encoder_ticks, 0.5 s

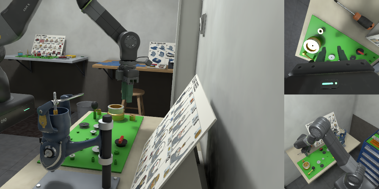R joints -23 46 85 -1 49 -11, 559 143 118, 0 -1 -100, 58 -82 1, 38. Torso joints 471. Base. Camera 747 -768 373, -13 96 -25, 99 15 5
1782,2577,3014,2042,2604,1917,38,471,0,0,2048

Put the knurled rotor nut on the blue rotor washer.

1718,2666,2948,2051,2578,1918,38,471,0,0,2048
